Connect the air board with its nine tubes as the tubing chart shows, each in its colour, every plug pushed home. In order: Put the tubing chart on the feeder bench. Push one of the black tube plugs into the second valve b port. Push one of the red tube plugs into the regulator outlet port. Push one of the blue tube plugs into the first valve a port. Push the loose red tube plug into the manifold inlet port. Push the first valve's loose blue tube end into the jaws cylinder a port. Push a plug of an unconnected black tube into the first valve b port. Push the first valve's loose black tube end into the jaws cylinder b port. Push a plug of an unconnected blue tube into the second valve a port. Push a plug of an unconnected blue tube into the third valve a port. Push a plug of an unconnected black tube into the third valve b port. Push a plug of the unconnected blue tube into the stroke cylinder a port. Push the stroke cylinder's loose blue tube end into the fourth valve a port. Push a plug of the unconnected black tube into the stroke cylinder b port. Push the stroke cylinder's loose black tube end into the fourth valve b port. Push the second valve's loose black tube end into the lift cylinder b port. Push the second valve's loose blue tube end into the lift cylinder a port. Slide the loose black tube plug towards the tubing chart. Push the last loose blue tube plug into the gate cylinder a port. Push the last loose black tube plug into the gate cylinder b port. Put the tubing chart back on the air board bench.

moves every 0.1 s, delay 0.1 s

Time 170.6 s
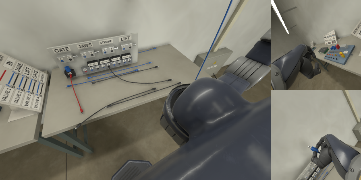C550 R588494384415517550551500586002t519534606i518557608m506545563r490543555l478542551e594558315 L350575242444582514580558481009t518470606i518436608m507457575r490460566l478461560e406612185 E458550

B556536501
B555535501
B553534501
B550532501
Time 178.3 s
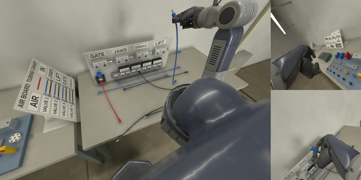C550 R542540383421541546551501586002t519534606i519557607m506545563r490543555l478542551e580594316 L350575242444582514580557481009t518470606i518436608m507457575r490460566l478461560e406612185 E458550

R470542502495503491500t501515492i503486491m500500499l501500499e486519496
R471542505495503492500t501510495i502489494r500501499l500500499e485517497
R471542507495503492500t501509496i502491495e485516498
R471543507495504492500e484514498
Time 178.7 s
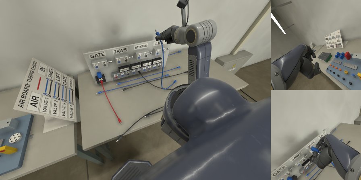C550 R530558384428553545554501584002t519534606i519557607m506545562r490543555l478542550e574603314 L350575242444582514580557481009t518470606i518436608m507457575r490460566l478461560e406612185 E458550

R471544506494504492500r500499501l501500501e483514497
R471546505494505492500t501510495i501489494m500500501e482514497
R472547505495506493500t501509495i501490494e481514497
R473546504495508494500t501509496e481513498
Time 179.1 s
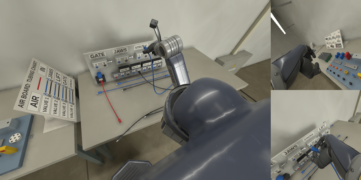C550 R515581388439566544560501580002t519534606i519557607m506545562r490543555l478542551e566610312 L350575242444582514580557481009t518470606i518436608m507457575r490460566l478461560e406612185 E458550

R474545503494509494500e481510500
R475545503494510494500e480508501
R476545504495511495500e479506503
R476546503495512495500e478505504
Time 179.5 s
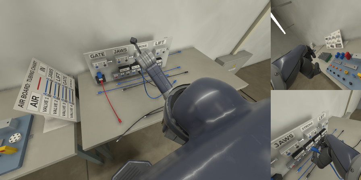C550 R505599390450574545569502573003t519534606i519557607m506545563r490543556l478542551e557615312 L350575242444582514580557481009t518470606i518436608m507457575r490460566l478461560e406612185 E458550

R476548502494512495500e477504506
R477548501494513496500e475502507
R477548501495514496500e473500509
R478547501495514496500t501512494i502489493e471497511
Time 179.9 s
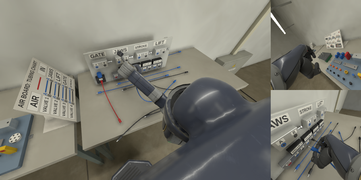C550 R495621391464581546581502559003t519533606i519557607m506545563r490543556l478542551e547617314 L350575242444582514580557481009t518470606i518436608m507457575r490460566l478461560e406612185 E458550

R479545503495513496500t501511495i502490494e470494512
R482538508496510497500t501513493i502488493e471492513
R485530514497507498500t501515492i502486491e474490513
R489520518498504500500t501517490i502484489
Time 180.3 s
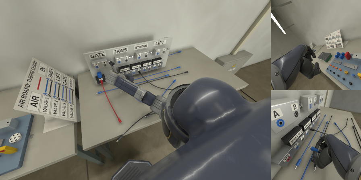C550 R484644394481587546592500539003t519534606i520557607m506545563r490543556l478542551e535615319 L350575242444582514580557481009t518470606i518436608m507457575r490460566l478461560e406612184 E458550

R492511519t502519489i502482488
R497505511t503521487i504481486
R500500503i504481487
Rt503519489i504482488
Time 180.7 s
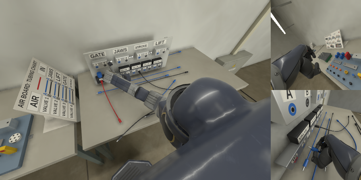C550 R480651401482588545593500536002t519534606i519557607m506545563r490543556l478542551e528611323 L350575242444582514580557481009t518470606i518436608m507457575r490460566l478461560e406612184 E458550

Rt501515493i503486492m500500499r499501499l500500499
Rt500510496i502490495
Rt500509496i502491496
R501500499i502491495
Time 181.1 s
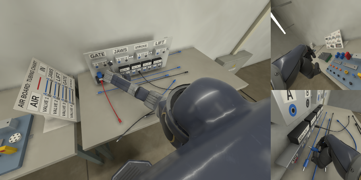C550 R480651401482587545593501536002t519534606i519557607m506545562r490544555l478542550e528611323 L350575242444582514580557481009t518470606i518436608m507457575r490460566l478461560e406612184 E458550

R502500499l501500501
hold
hold
hold
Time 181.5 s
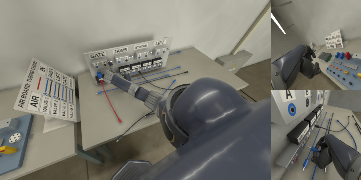C550 R481651401482587545593500536003t519534606i519557608m506545562r489544555l478542551e528611323 L350575242444582514580557481009t518470606i518436608m507457575r490460566l478461560e406612184 E458550

R500501503
R500504507
R500505508
R500504507
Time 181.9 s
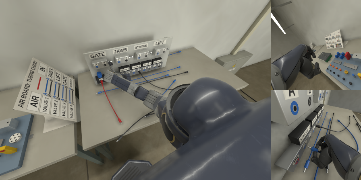C550 R480652403482587545593500536003t519534606i519557608m506545562r489544555l478542551e527610324 L350575242444582514580557481009t518470606i518436608m507457575r490460566l478461560e406612184 E458550

R500502505
R500501503
R500500502
R500499502
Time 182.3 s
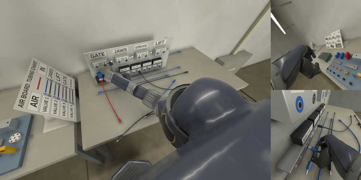C550 R480653405482588545593500536003t519534606i519557608m506545562r489544555l478542551e526609324 L350575242444582514580557481009t518470606i518436608m507457575r490460566l478461560e406612184 E458550

R499499502
R499498502
R499496502
R498494502t503512494i502488493m500500501r500499501
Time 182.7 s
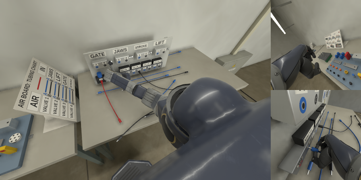C550 R479653406482588545593500536002t518534606i519558608m506545562r489544555l478542551e525608325 L350575242444582514580557481009t518470606i518436608m507457575r490460566l478461560e406612185 E458550

R498493503t503514493i502486492
R498493504t504516491i503484490
Rt503517490i502482488
Rt504519489i503481487
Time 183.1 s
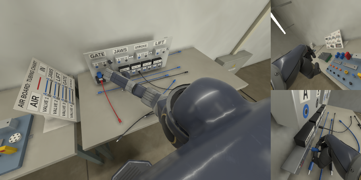C550 R479651407482588545593501536002t518535606i519557607m506545563r490543556l478542551e524608326 L350575242444582514580557481009t518470606i518436608m507457575r490460566l478461560e406612185 E458550

Rt504521487i504481486
hold
Rt504520488i504480486
R500498502501501500500
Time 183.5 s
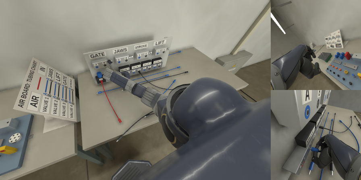C550 R479651407482588545593501536002t518535606i519557607m506545563r490543556l478542551e524607326 L350575242444582514580557481009t518470606i518436608m507457575r490460566l478461560e406612184 E458550

R499497505501503500500
R498497507
R497498508
R497497509
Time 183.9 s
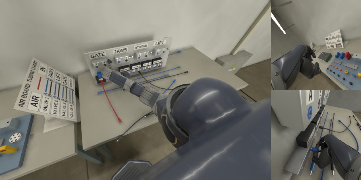C550 R478651409484588545594500533001t517535605i519557607m506545563r490543556l478542551e521606327 L350575242444582514580557481009t518470606i518436608m507457575r490460566l478461560e406612185 E458550

R497496509
R497497507
R497498507
hold
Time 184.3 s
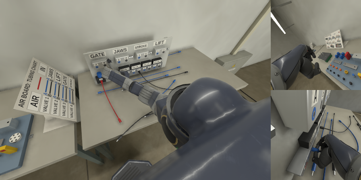C550 R477651410484588545594500533001t516535605i519557607m506545563r490543556l478542551e520605328 L350575242444582514580557481009t518470606i518436608m507457575r490460566l478461560e406612185 E458550

R498499508t504520488
R499498508
R499497508
R499496508
R499496506
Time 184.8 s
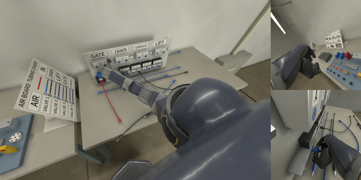C550 R477651411484588546594500533001t515535605i519557607m506545563r490543556l478542551e519605329 L350575242444582514580557481009t518470606i518436608m507457575r490460566l478461560e406612186 E458550

R501498502
R503499499
R504499498
R503499499
